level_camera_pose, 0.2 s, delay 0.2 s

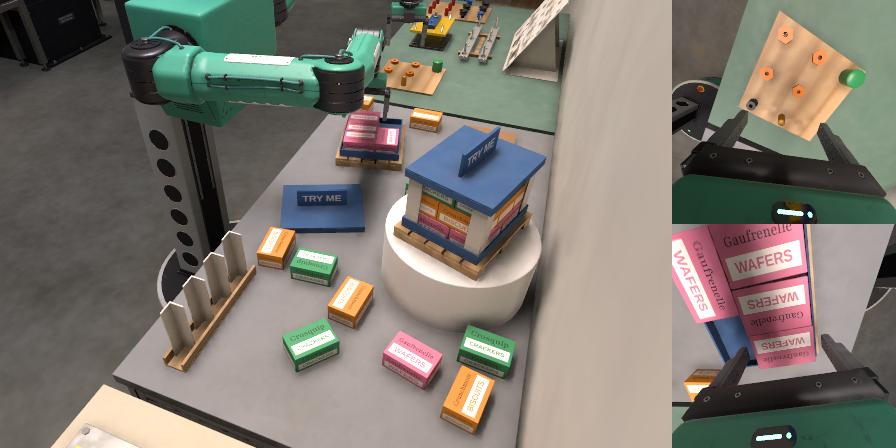R 83 702 1283, 0 100 0, -99 0 16, 106. L 235 637 1662, 0 100 1, 100 0 -4, 103. Base. Camera 778, 0 66 75, 100 0 0
R521675571500600500401500516106 L559659665500600501600500496103 B500500500

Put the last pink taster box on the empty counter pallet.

R514669551500600500402500520106
